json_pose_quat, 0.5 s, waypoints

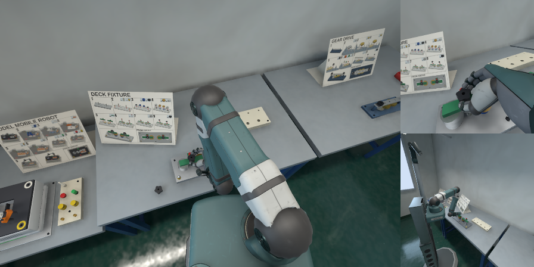R 391 225 110, 24 75 -62, 96 -29 2, 31, tips 9 24 123, 24 68 124, 6 71 125. Base. Head 2 58. Camera 8 175 947, 53 2 -85, 3 -100 0
{"arm": {"position": [0.391, 0.225, 0.110], "rotation": [0.255, -0.720, -0.538, -0.357], "gripper": 0.031, "thumb": [0.009, 0.024, 0.123], "index": [0.024, 0.068, 0.124], "middle": [0.006, 0.071, 0.125]}, "base": [0.000, 0.000, 0.000], "head": [0.032, 1.013]}

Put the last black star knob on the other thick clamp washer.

{"arm": {"position": [0.392, 0.225, 0.109], "rotation": [0.257, -0.722, -0.536, -0.355], "gripper": 0.051, "thumb": [0.015, 0.014, 0.124], "index": [0.024, 0.080, 0.125], "middle": [0.006, 0.080, 0.125]}, "head": [0.032, 1.011]}
